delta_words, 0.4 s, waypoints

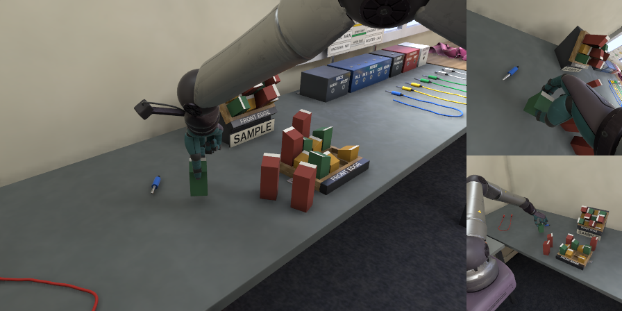R -77 409 725, 0 100 0, -7 0 100, 33, tips 15 23 124, 24 71 125, 7 71 125, -10 40 59, -21 40 54. Base. Camera 502, 0 46 89, 100 0 0

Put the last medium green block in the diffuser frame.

R right 58 up 76 away 30 tipnear 2 ccw 9 close 15t501514496i499492498m500493498r500501497l500501498 B500500500
